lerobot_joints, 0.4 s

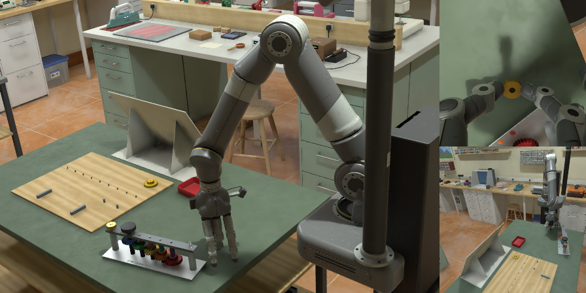R joints -16 24 7 127 -15 34 -126, 447 155 42, 0 0 -100, -82 57 0, 21, tips 0 -24 176, 30 96 176, 0 20 178, -30 97 176. Torso joints 781. Base. Camera -591 1182 1042, 63 -65 -43, -74 -66 -8
{"j1.pos": -15.5, "j2.pos": 24.0, "j3.pos": 7.1, "j4.pos": 127.3, "j5.pos": -14.9, "j6.pos": 33.7, "j7.pos": -126.1, "grip.pos": 14, "thumb_x.pos": 0.0, "thumb_y.pos": -23.8, "thumb_z.pos": 175.8, "index_x.pos": 30.3, "index_y.pos": 95.6, "index_z.pos": 176.1, "middle_x.pos": 0.0, "middle_y.pos": 20.2, "middle_z.pos": 177.9, "ring_x.pos": -30.3, "ring_y.pos": 97.2, "ring_z.pos": 175.7, "t1.pos": 780.8, "forward.pos": 0.0, "left.pos": 0.0, "turn_left.pos": 0.0}

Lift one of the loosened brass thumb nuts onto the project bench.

{"j1.pos": -15.6, "j2.pos": 24.8, "j3.pos": 6.9, "j4.pos": 127.6, "j5.pos": -14.9, "j6.pos": 32.2, "j7.pos": -125.5, "grip.pos": 4, "thumb_x.pos": 0.0, "thumb_y.pos": -9.4, "thumb_z.pos": 170.8, "index_x.pos": 30.3, "index_y.pos": 95.2, "index_z.pos": 176.3, "middle_x.pos": 0.0, "middle_y.pos": -1.3, "middle_z.pos": 169.7, "ring_x.pos": -30.3, "ring_y.pos": 96.9, "ring_z.pos": 175.9, "t1.pos": 780.9, "forward.pos": 0.0, "left.pos": 0.0, "turn_left.pos": 0.0}
